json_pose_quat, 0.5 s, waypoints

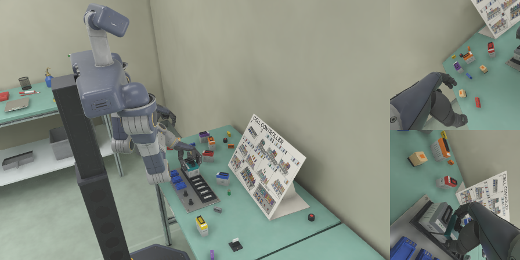R 329 69 66, 1 -49 -87, 100 0 1, 50, tips 14 13 124, 24 79 125, 6 79 125, -10 43 56, -22 41 51. L 307 383 151, 0 0 -100, -100 8 0, 74, tips 15 -2 124, 24 -91 125, 6 -91 125, -10 -40 66, -21 -40 59. Base. Camera -68 -1171 986, 29 82 -49, 92 -38 -9
{"right": {"position": [0.329, 0.069, 0.066], "rotation": [0.184, 0.684, 0.684, -0.175], "gripper": 0.050, "thumb": [0.014, 0.013, 0.124], "index": [0.024, 0.079, 0.125], "middle": [0.006, 0.079, 0.125], "ring": [-0.010, 0.043, 0.056], "little": [-0.022, 0.041, 0.051]}, "left": {"position": [0.307, 0.383, 0.151], "rotation": [0.001, 0.677, -0.736, 0.000], "gripper": 0.074, "thumb": [0.015, -0.002, 0.124], "index": [0.024, -0.091, 0.125], "middle": [0.006, -0.091, 0.125], "ring": [-0.010, -0.040, 0.066], "little": [-0.021, -0.040, 0.059]}, "base": [0.000, 0.000, 0.000]}

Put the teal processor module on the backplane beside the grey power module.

{"right": {"position": [0.329, 0.069, 0.048], "rotation": [0.184, 0.684, 0.684, -0.176], "gripper": 0.035, "thumb": [0.017, 0.046, 0.117], "index": [0.022, 0.063, 0.123], "middle": [0.006, 0.063, 0.121]}, "left": {"position": [0.308, 0.382, 0.151], "gripper": 0.075, "thumb": [0.015, -0.001, 0.124], "ring": [-0.010, -0.040, 0.065]}}
